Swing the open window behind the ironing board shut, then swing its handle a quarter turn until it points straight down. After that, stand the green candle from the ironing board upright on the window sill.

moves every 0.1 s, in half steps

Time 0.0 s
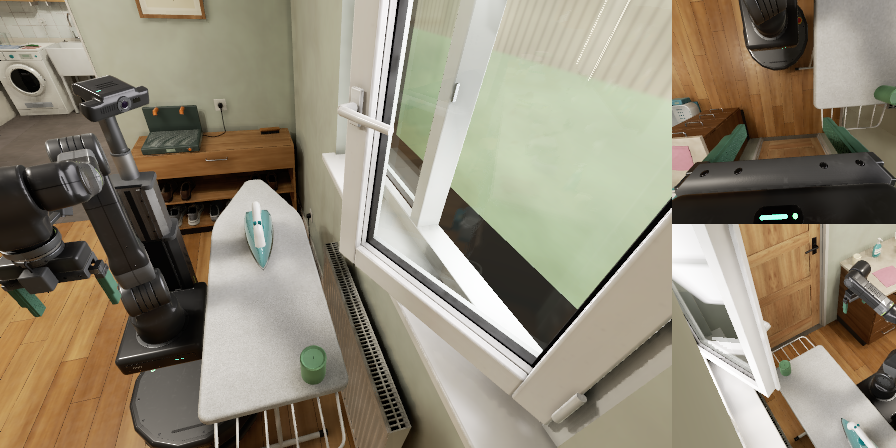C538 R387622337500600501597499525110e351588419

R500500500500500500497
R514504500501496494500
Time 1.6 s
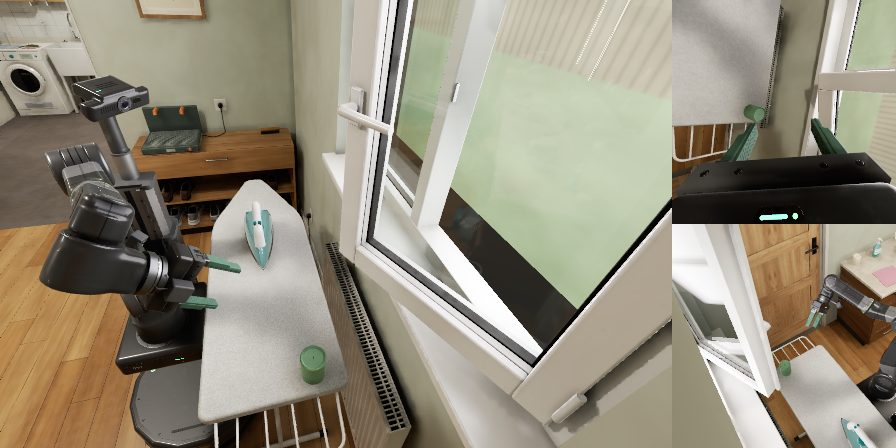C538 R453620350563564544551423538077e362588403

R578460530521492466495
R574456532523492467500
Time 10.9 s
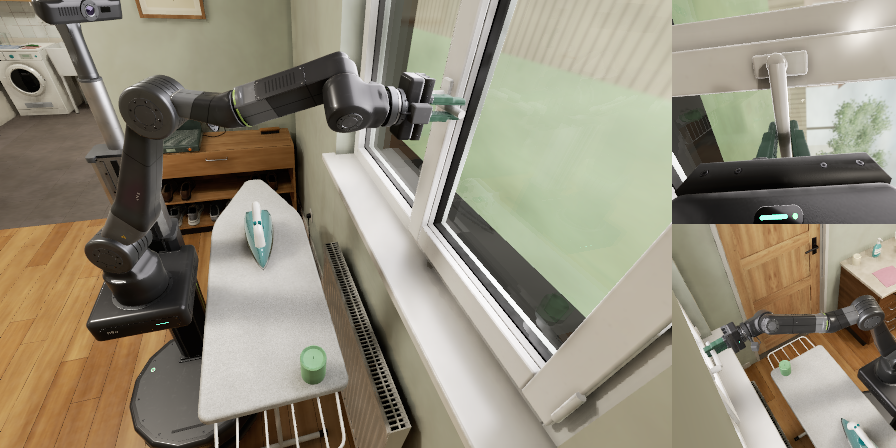C538 R563547403597506525505400502017e413552405

R506492506
hold
R506494506503502499500
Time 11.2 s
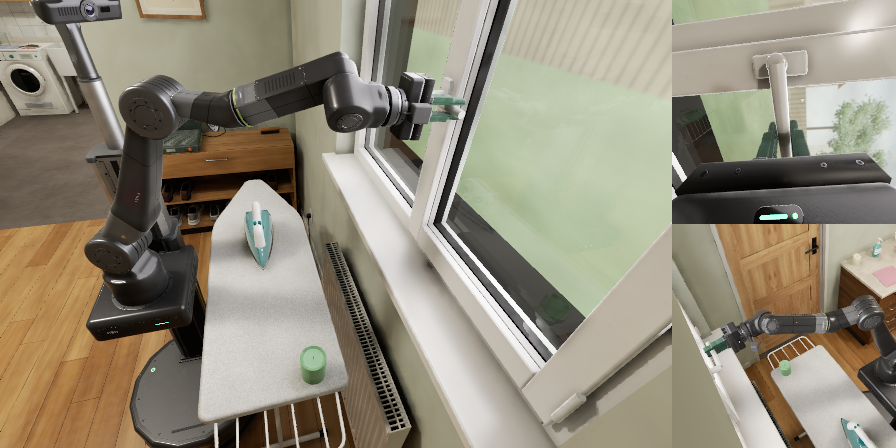C538 R563547403597506525505400502017e413552405

R505508508515500502500
R504524509530500505500
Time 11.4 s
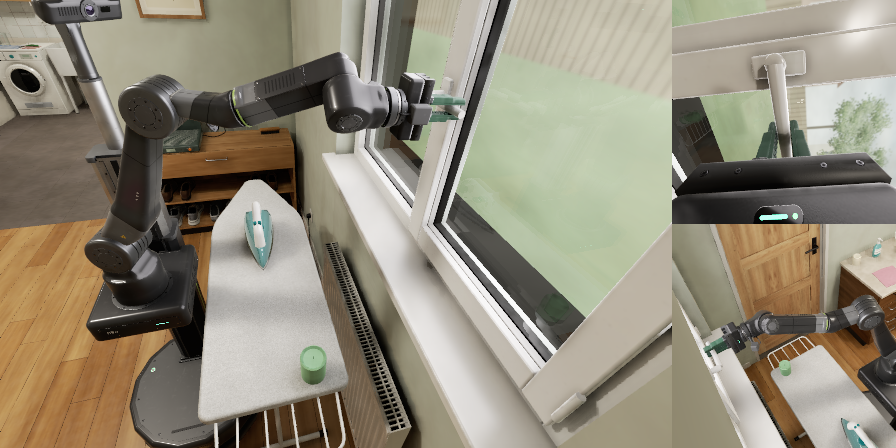C538 R563547403597504525505400497017e413552405

R503542514549500512500
R503562521559498518500
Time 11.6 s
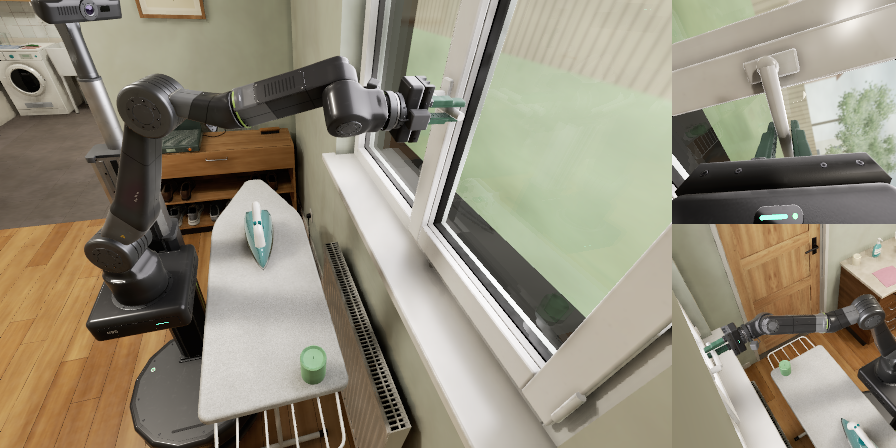C538 R563549403597502525507402480019e413552405

R501574529564498522500
R499572539564498522500
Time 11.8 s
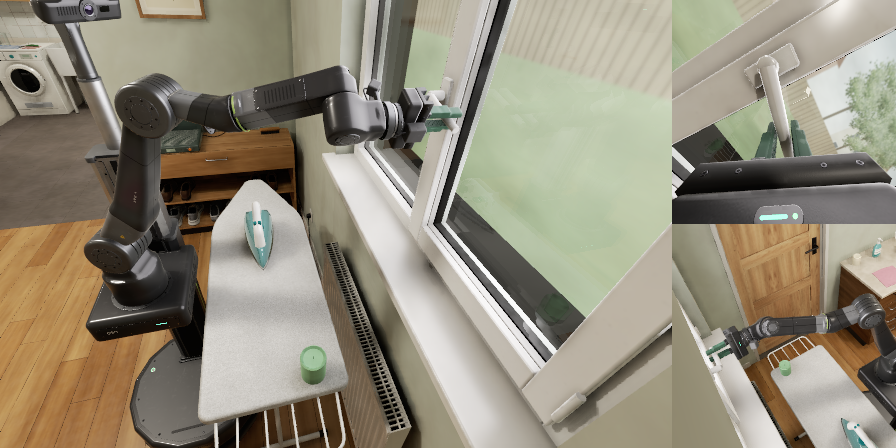C538 R563554405597501525512410459019e412551405

R496568547563496523500
R494562555562494522500
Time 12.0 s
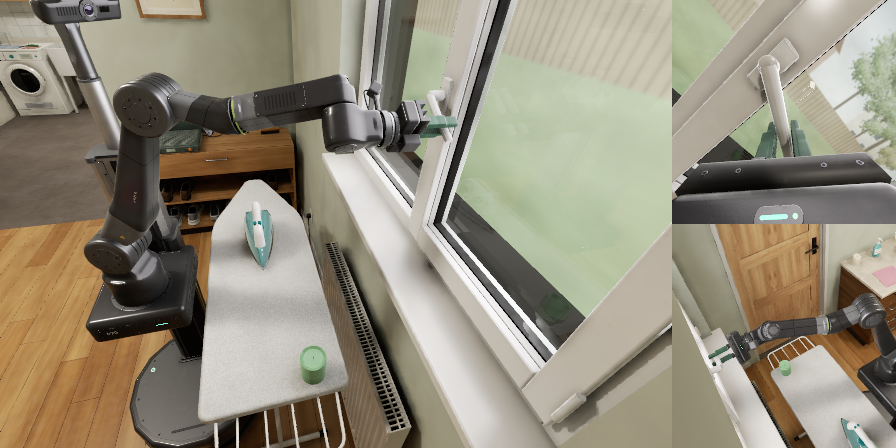C538 R562558407597501525516421440018e412551406

R492554566561494519500
R491546570561494519500
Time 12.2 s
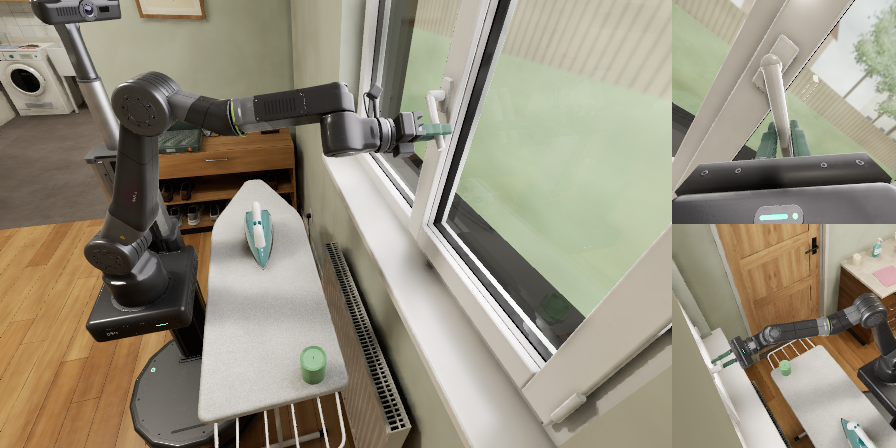C538 R561562410597500526520437425018e411551406

R488536575563494520500
R486526579562494518500
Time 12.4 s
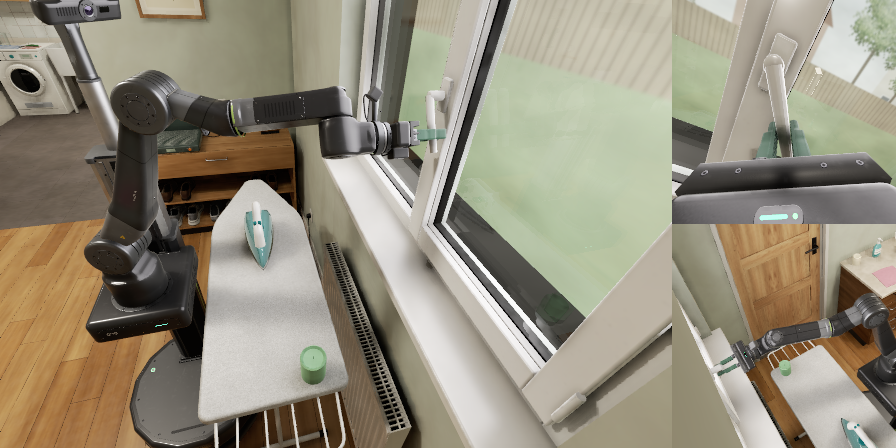C538 R560566415597501526524456414017e410550407

R485516580562494518500
R485508580560494517500
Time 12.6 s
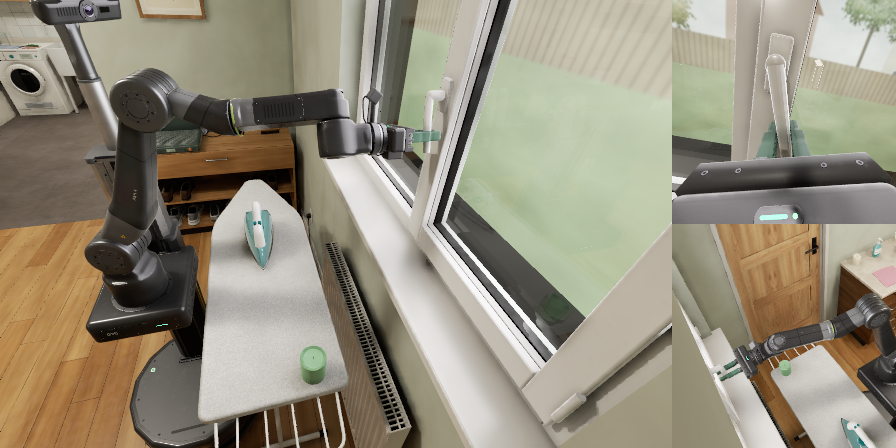C538 R559567419597500526525478406017e408550409

R487500577551492513500
R490496569537492509500
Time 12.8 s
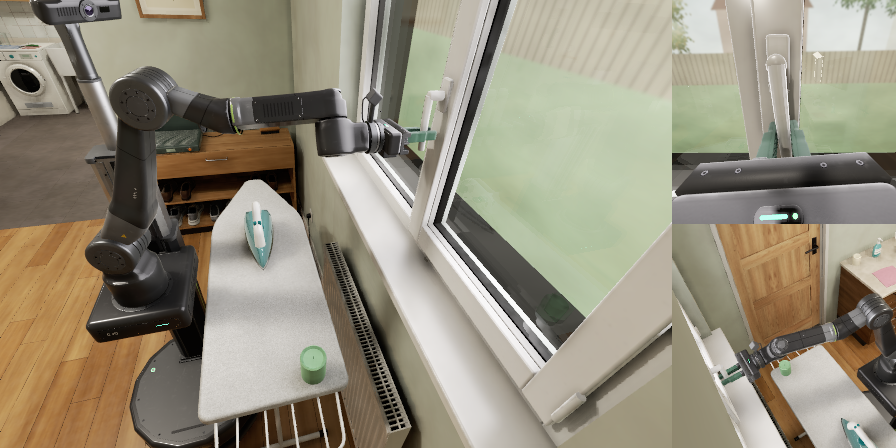C538 R558568423597500526526496403017e407549410

R493494557521492504500
hold
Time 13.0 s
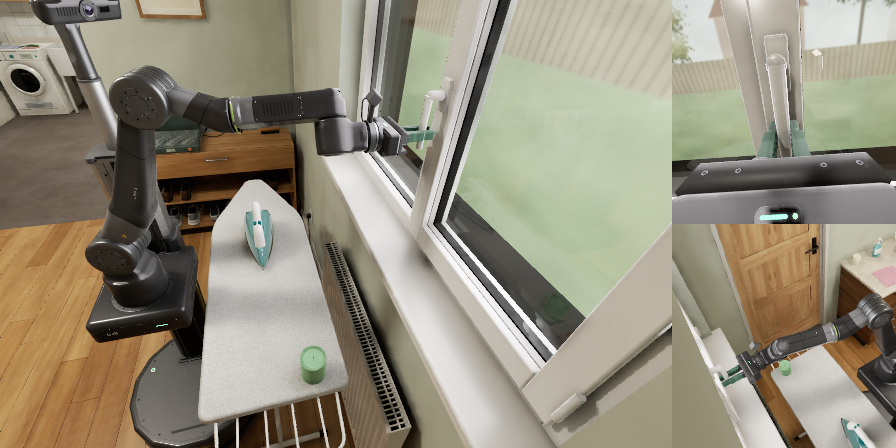C538 R558568424597500526526500403017e407549411

hold
R496492521500496500500
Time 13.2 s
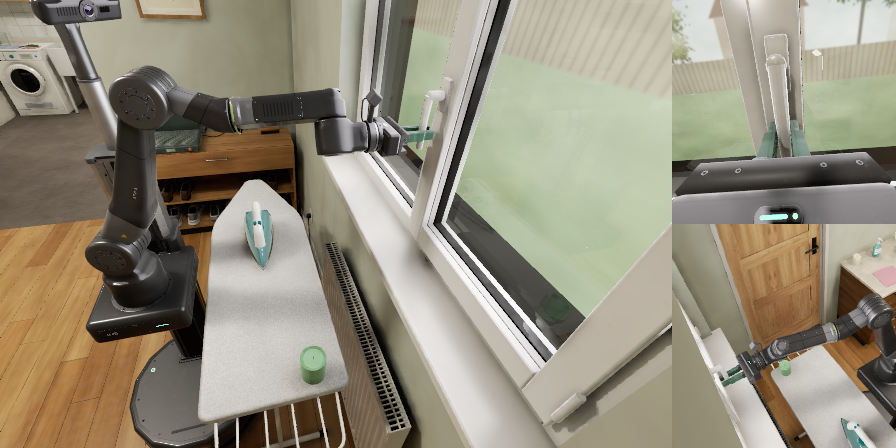C538 R558568424597500526526500403017e407549411

R495492504500498500540
R494492501500500500540
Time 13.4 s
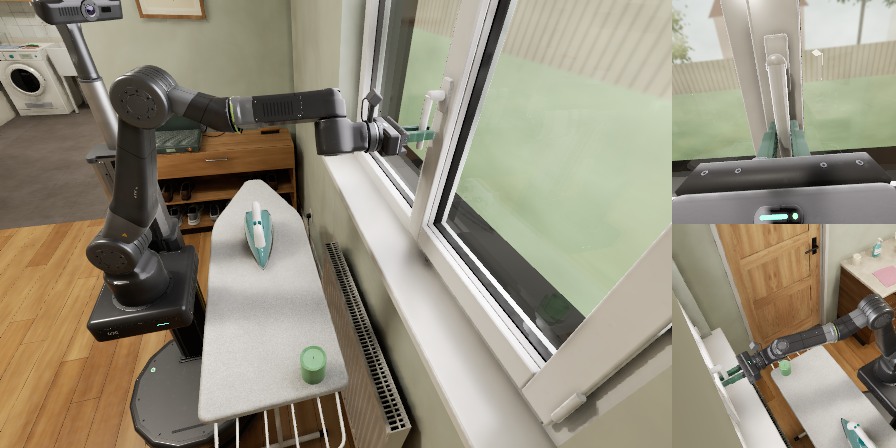C538 R558568424597500526526500403017e407549410

R494492501500498500540
R494492506500498500540
